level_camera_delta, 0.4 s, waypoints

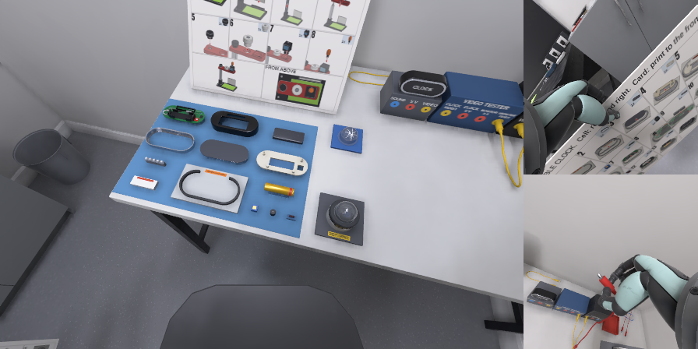R 454 -27 329, -6 99 15, 51 -10 86, 2, tips 16 28 90, 16 47 92, 5 38 53. L -629 539 -304, 2 100 -1, 100 -2 -1, 0, tips 13 -38 103, 17 -48 105, 4 -47 105. Base. Head 0 49. Camera 1269, 0 88 48, 100 0 0

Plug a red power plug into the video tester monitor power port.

R503500499500500500498t501506498i501495497m500500500 L501498499500500501500t502475486i500519490m500509495 B505538499
